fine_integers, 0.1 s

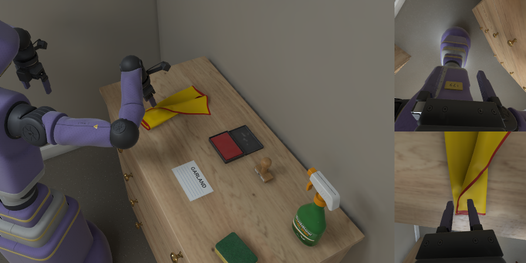R 343 -366 922, 25 -14 -96, -51 -86 0, 26. L 224 -34 988, 0 0 -100, 0 -100 0, 68. Camera -471 -773 1756, 65 19 -74, 30 -95 1
34273,-36623,92196,29299,-8036,4342,2623,22436,-3447,98794,-31400,-6,32,6800

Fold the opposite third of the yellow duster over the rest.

36252,-41544,93262,28309,-9507,5063,2623,22454,-3482,98793,-31391,-8,50,6800
